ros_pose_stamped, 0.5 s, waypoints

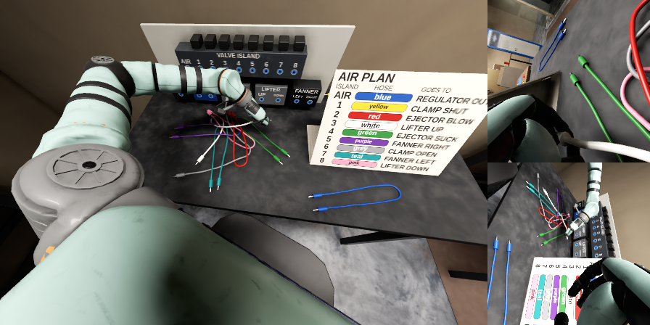R 363 -271 292, 33 -9 -94, 25 97 0, 13, tips 14 22 90, 14 58 91, 5 36 62. L 511 218 57, 42 -6 -91, 16 99 0, 0, tips 15 -31 91, 15 -47 91, 5 -37 62. Base. Head 30 56. Camera 100 36 535, 41 28 -87, 50 -87 -5
right_pose: {position: {x: 0.3626, y: -0.2706, z: 0.2919}, orientation: {x: 0.123, y: 0.977, z: -0.022, w: 0.174}}
right_gripper: {position: 0.0130}
right_thumb: {thumb_x: 0.0138, thumb_y: 0.0215, thumb_z: 0.0902}
right_index: {index_x: 0.0141, index_y: 0.0578, index_z: 0.0914}
right_middle: {middle_x: 0.0051, middle_y: 0.0365, middle_z: 0.0624}
left_pose: {position: {x: 0.5108, y: 0.2175, z: 0.0571}, orientation: {x: 0.076, y: 0.973, z: -0.015, w: 0.215}}
left_gripper: {position: 0.0000}
left_thumb: {thumb_x: 0.0148, thumb_y: -0.0308, thumb_z: 0.0907}
left_index: {index_x: 0.0154, index_y: -0.0473, index_z: 0.0913}
left_middle: {middle_x: 0.0053, middle_y: -0.0367, middle_z: 0.0624}
base: {forward: 0.0000, left: 0.0000, turn_left: 0.000}
head: {pan: 0.522, tilt: 0.977}

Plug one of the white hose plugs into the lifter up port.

right_pose: {position: {x: 0.3627, y: -0.2710, z: 0.2918}, orientation: {x: 0.123, y: 0.977, z: -0.022, w: 0.174}}
right_gripper: {position: 0.0128}
right_thumb: {thumb_x: 0.0141, thumb_y: 0.0220, thumb_z: 0.0897}
right_index: {index_x: 0.0137, index_y: 0.0577, index_z: 0.0915}
right_middle: {middle_x: 0.0055, middle_y: 0.0364, middle_z: 0.0620}
left_pose: {position: {x: 0.5373, y: 0.2306, z: 0.0552}, orientation: {x: -0.087, y: 0.972, z: 0.020, w: 0.218}}
left_thumb: {thumb_x: 0.0138, thumb_y: -0.0307, thumb_z: 0.0907}
left_index: {index_x: 0.0155, index_y: -0.0440, index_z: 0.0875}
left_middle: {middle_x: 0.0052, middle_y: -0.0378, middle_z: 0.0664}
